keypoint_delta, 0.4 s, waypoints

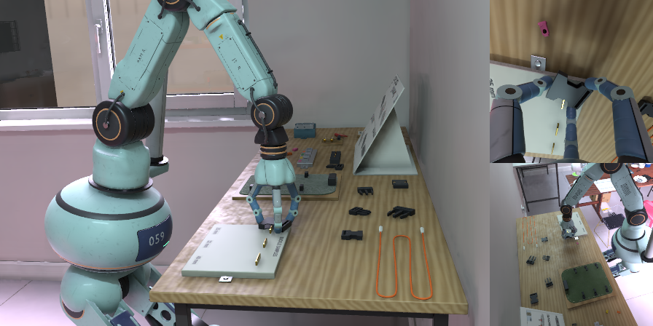R 48 450 1312, 0 100 0, 88 0 -48, 58, tips 0 -41 146, 29 16 148, -32 19 149. Base. Camera 482, -1 23 97, 100 5 0

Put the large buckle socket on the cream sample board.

R501497499512500493486500508t500499501i493498499m505499499
